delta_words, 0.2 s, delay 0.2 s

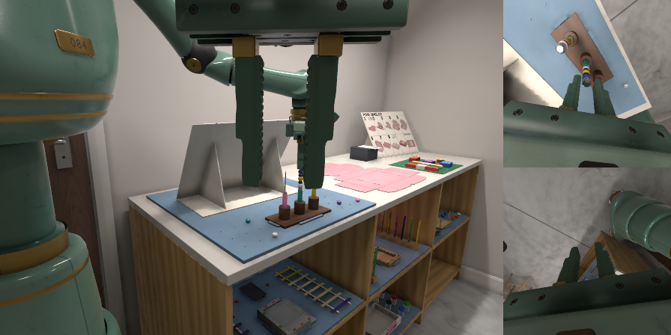R 19 39 176, 0 100 0, -99 0 11, 26. L 139 176 806, -1 100 -1, -15 -2 -99, 21. Base. Camera 1142, 0 23 97, 100 0 0

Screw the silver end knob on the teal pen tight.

R right 0 L left 1 down 1 tipaway 0 close 3 B500500500
